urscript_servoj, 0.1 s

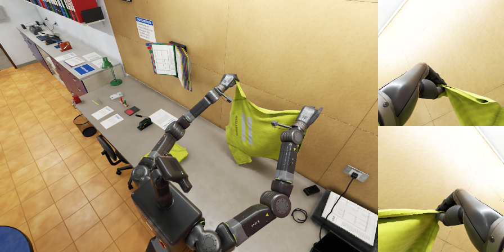R joints 92 20 -49 51 9 -30 44, 795 -215 698, 91 0 -42, 42 0 91, 0, tips 16 39 125, 21 51 126, 5 47 126, -12 46 122, -28 88 110. L joints 95 20 -50 46 15 -26 39, 801 232 709, 91 0 -42, -42 0 -91, 0, tips 12 -43 124, 22 -50 125, 3 -51 126, -12 -47 122, -27 -49 109. Torso joints 381. Base. Camera -173 -370 1359, 49 55 -68, 71 -70 -6
servoj([1.6049, 0.3416, -0.8612, 0.8862, 0.1526, -0.5184, 0.7731]) # right
rq_move(255) # right
set_thumb([0.016, 0.039, 0.125]) # right
set_index([0.021, 0.051, 0.126]) # right
set_middle([0.005, 0.047, 0.126]) # right
set_ring([-0.012, 0.046, 0.122]) # right
set_little([-0.028, 0.088, 0.110]) # right
servoj([1.6509, 0.3457, -0.8804, 0.8006, 0.2624, -0.4567, 0.6870]) # left
rq_move(255) # left
set_thumb([0.012, -0.043, 0.124]) # left
set_index([0.022, -0.050, 0.125]) # left
set_middle([0.003, -0.051, 0.126]) # left
set_ring([-0.012, -0.047, 0.122]) # left
set_little([-0.027, -0.049, 0.109]) # left
set_torso([0.381])
set_base([0.000, 0.000, 0.0000])

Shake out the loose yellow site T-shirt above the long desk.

servoj([1.6045, 0.3415, -0.8608, 0.8859, 0.1513, -0.5178, 0.7739]) # right
set_thumb([0.020, 0.079, 0.102]) # right
set_index([0.018, 0.025, 0.113]) # right
set_middle([0.005, 0.036, 0.119]) # right
set_ring([-0.012, 0.047, 0.122]) # right
set_little([-0.028, 0.089, 0.110]) # right
set_thumb([0.021, -0.081, 0.101]) # left
set_index([0.018, -0.026, 0.113]) # left
set_middle([0.005, -0.037, 0.119]) # left
set_base([0.000, 0.000, -0.0002])
